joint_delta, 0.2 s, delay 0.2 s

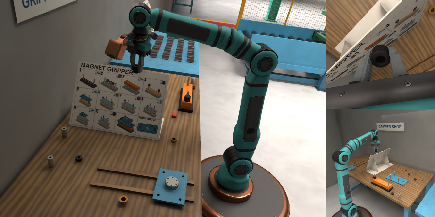R joints -1 1 80 0 99 -51, 651 5 291, 0 0 -100, -79 62 0, 32. Base. Camera 623 1075 745, -9 -85 -52, -99 4 11

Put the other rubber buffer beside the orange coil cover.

R598433550498519403469 B500500500
